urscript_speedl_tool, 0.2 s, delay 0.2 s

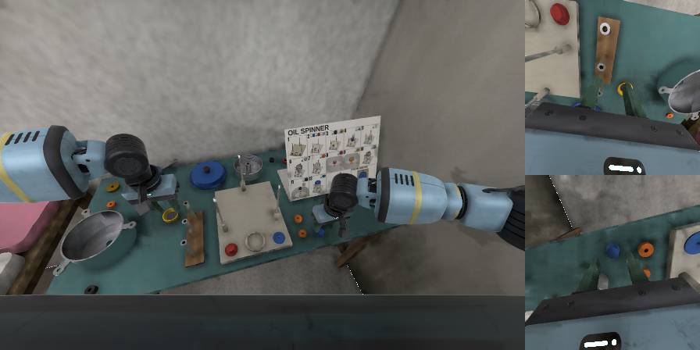R 215 575 280, 1 100 0, -97 1 -24, 45. L -276 447 272, 1 100 0, -98 1 -17, 39. Base. Camera 633, 0 74 67, 100 0 0

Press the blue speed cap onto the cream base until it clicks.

speedl(in_tool([0.000, 0.000, 0.000, 0.00, 0.00, 0.00]), a=5) # right
rq_move(150) # right
speedl(in_tool([-0.099, 0.196, 0.031, -0.03, 0.00, 0.06]), a=5) # left
rq_move(164) # left
set_base([0.000, 0.000, 0.00])
